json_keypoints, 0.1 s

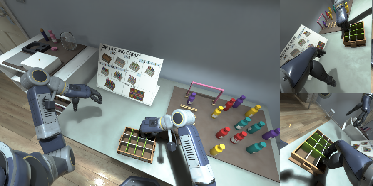R 357 4 70, 1 5 -100, 8 100 6, 0, tips 16 39 124, 24 52 125, 7 51 125, -10 43 55, -22 42 51. L 427 300 183, 0 0 -100, -50 87 0, 96, tips 15 12 123, 21 -106 124, 4 -106 125, -13 -107 122, -28 -104 102. Base. Camera 108 10 710, 63 8 -78, 12 -99 0
{"right": {"points": [356.4, -2.2, 189.7, 356.6, -5.5, 69.3, 358.2, 14.4, 70.5], "thumb": [16.0, 39.0, 123.6], "index": [24.0, 52.0, 124.8], "middle": [6.9, 50.7, 125.0], "ring": [-9.7, 43.3, 55.5], "little": [-22.0, 42.1, 50.6]}, "left": {"points": [427.7, 299.9, 302.9, 398.5, 350.2, 183.0, 456.3, 249.6, 182.9], "thumb": [15.0, 12.0, 123.1], "index": [21.1, -105.7, 124.2], "middle": [4.0, -106.2, 125.3], "ring": [-12.5, -106.9, 121.5], "little": [-28.2, -104.4, 102.2]}, "base": [0.0, 0.0, 0.000]}

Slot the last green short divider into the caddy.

{"right": {"points": [356.2, -1.6, 184.2, 356.5, -5.0, 63.9, 358.1, 14.9, 65.0], "thumb": [16.5, 54.5, 117.9], "index": [22.3, 45.6, 122.1], "middle": [5.5, 42.3, 120.4], "ring": [-9.8, 43.5, 55.4], "little": [-21.5, 41.6, 51.1]}, "left": {"points": [427.7, 300.0, 302.9, 398.6, 350.3, 182.9, 456.4, 249.7, 182.8]}, "base": [-0.1, 0.1, 0.000]}
